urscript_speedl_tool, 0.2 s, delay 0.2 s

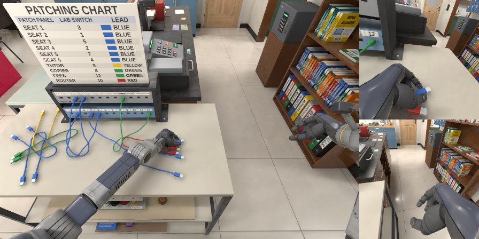R 371 436 347, -45 85 28, 53 0 85, 15, tips 15 25 124, 15 68 125, 6 43 74, -10 40 66, -22 39 59. L -9 661 474, 70 70 15, 21 1 -98, 2, tips 17 -36 125, 16 -63 126, 6 -43 75, -10 -41 66, -21 -39 59. Base. Head 0 47. Camera 1494, 0 73 68, 100 0 0

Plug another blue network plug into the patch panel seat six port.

speedl(in_tool([0.000, 0.000, 0.000, 0.00, 0.00, 0.00]), a=5) # right
rq_move(215) # right
set_thumb([0.000, 0.000, 0.000]) # right
set_index([0.000, 0.000, 0.000]) # right
set_middle([0.000, 0.000, 0.000]) # right
set_ring([0.000, 0.000, 0.000]) # right
set_little([0.000, 0.000, 0.000]) # right
speedl(in_tool([0.032, 0.000, -0.033, 0.00, 0.00, 0.00]), a=5) # left
rq_move(255) # left
set_thumb([0.007, -0.050, -0.031]) # left
set_index([0.009, 0.048, -0.029]) # left
set_middle([0.000, -0.001, -0.007]) # left
set_ring([0.000, 0.000, -0.005]) # left
set_little([0.000, 0.000, -0.005]) # left
set_base([0.000, 0.000, 0.00])
set_head([0.00, 0.00])
